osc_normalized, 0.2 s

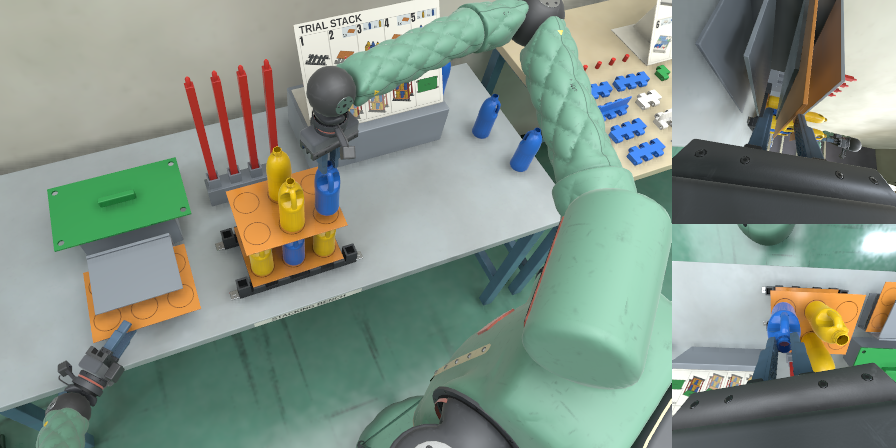R 618 -93 1126, 0 -1 -100, 16 99 -1, 19. L 765 410 813, 35 -94 0, 0 0 100, 30. Base. Camera 148 414 1997, 35 -40 -85, -71 -70 4

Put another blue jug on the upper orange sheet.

[-0.003, 0.008, -0.049, 0.000, 0.000, 0.000, 1.00, -0.002, -0.005, 0.004, 0.000, 0.000, 0.000, 0.45, 0.000, 0.000, 0.000]
